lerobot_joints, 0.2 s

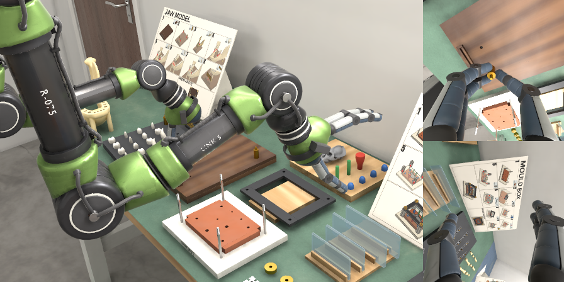R joints 12 -2 115 -3 -91 -5, 586 -335 261, 86 -18 -48, 49 -1 87, 126, tips 0 -75 146, 12 74 147, -12 74 147. L joints -7 -4 97 17 -57 152, 497 144 92, 0 1 -100, 87 -49 0, 4, tips 0 11 145, 12 -11 147, -12 -10 146. Torso joints 827. Base. Camera -93 -938 809, 45 74 -49, 82 -57 -10
{"right_j1.pos": 12.1, "right_j2.pos": -2.0, "right_j3.pos": 114.8, "right_j4.pos": -3.2, "right_j5.pos": -91.4, "right_j6.pos": -4.6, "right_grip.pos": 100, "right_thumb_x.pos": 0.0, "right_thumb_y.pos": -74.9, "right_thumb_z.pos": 145.6, "right_index_x.pos": 11.5, "right_index_y.pos": 73.7, "right_index_z.pos": 146.7, "right_middle_x.pos": -11.5, "right_middle_y.pos": 73.7, "right_middle_z.pos": 146.7, "left_j1.pos": -6.9, "left_j2.pos": -4.0, "left_j3.pos": 97.5, "left_j4.pos": 16.9, "left_j5.pos": -56.7, "left_j6.pos": 152.5, "left_grip.pos": 3, "left_thumb_x.pos": 0.0, "left_thumb_y.pos": 10.6, "left_thumb_z.pos": 145.1, "left_index_x.pos": 11.5, "left_index_y.pos": -10.8, "left_index_z.pos": 146.5, "left_middle_x.pos": -11.5, "left_middle_y.pos": -9.5, "left_middle_z.pos": 146.2, "t1.pos": 827.3, "forward.pos": 0.0, "left.pos": 0.0, "turn_left.pos": 0.0}

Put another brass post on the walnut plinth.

{"right_j1.pos": 12.1, "right_j2.pos": -2.0, "right_j3.pos": 114.8, "right_j4.pos": -3.2, "right_j5.pos": -91.4, "right_j6.pos": -4.6, "right_grip.pos": 100, "right_thumb_x.pos": 0.0, "right_thumb_y.pos": -74.8, "right_thumb_z.pos": 145.6, "right_index_x.pos": 11.5, "right_index_y.pos": 73.6, "right_index_z.pos": 146.8, "right_middle_x.pos": -11.5, "right_middle_y.pos": 73.6, "right_middle_z.pos": 146.8, "left_j1.pos": -9.0, "left_j2.pos": -4.6, "left_j3.pos": 95.3, "left_j4.pos": 16.6, "left_j5.pos": -53.6, "left_j6.pos": 153.3, "left_grip.pos": 0, "left_thumb_x.pos": 0.0, "left_thumb_y.pos": 6.8, "left_thumb_z.pos": 143.1, "left_index_x.pos": 11.5, "left_index_y.pos": -6.1, "left_index_z.pos": 144.9, "left_middle_x.pos": -11.5, "left_middle_y.pos": -7.0, "left_middle_z.pos": 145.3, "t1.pos": 827.3, "forward.pos": -0.1, "left.pos": 0.2, "turn_left.pos": 0.0}
